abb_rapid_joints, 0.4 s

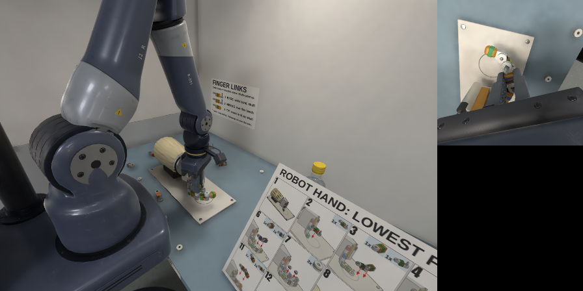R joints -9 36 125 0 19 70, 327 42 95, 0 0 -100, -88 -48 0, 15. Torso joints 577. Base. Camera 37 -369 500, 60 66 -46, 75 -66 3
MoveAbsJ [-8.7,35.7,125.2,0.2,18.8,70.1], vmax, fine, tool0;
g_MoveTo 14.8;
Set_torso [577.2];
Set_base [0.0,0.0,0.0];

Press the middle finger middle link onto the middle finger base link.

MoveAbsJ [-8.8,35.6,125.2,0.1,18.9,70.4], vmax, fine, tool0;
g_MoveTo 26.8;
Set_base [0.0,0.1,0.0];
